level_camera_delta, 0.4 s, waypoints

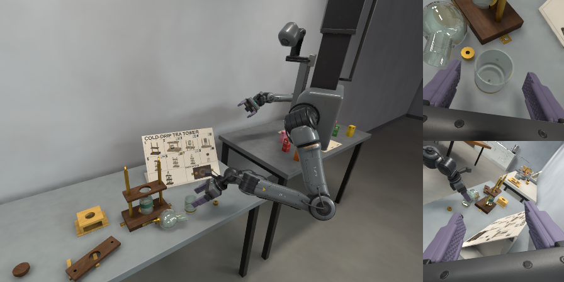R 226 382 1285, -57 9 -82, -66 -65 38, 81. L -34 666 799, -77 64 5, 7 0 100, 85. Base. Camera 757, 2 42 90, 100 -5 0

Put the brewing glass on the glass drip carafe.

R500500500 L480531502500500500460 B500500500
